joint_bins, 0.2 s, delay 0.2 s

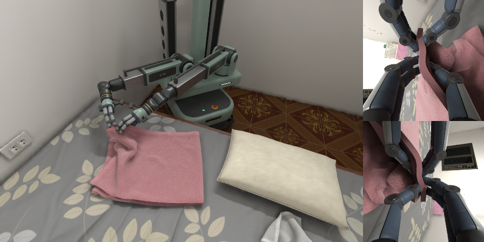R joints 77 92 100 77 -77 -81, 403 -683 126, 98 -2 -21, 21 -7 98, 0, tips 0 -9 146, 12 5 147, -12 7 147. L joints -63 91 253 26 -17 -12, 438 -651 108, 32 -91 -25, -31 15 -94, 2, tips 0 10 146, 12 -10 148, -12 -6 148. Torso joints 83. Camera 1068 -612 775, -63 28 -73, 39 92 1

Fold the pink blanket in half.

128 128 129 128 128 128 35 128 124 128 128 132 128 128 132 128 128 128 128 128 128 128 0 128 128 128 128 128 128 128 128 128 128
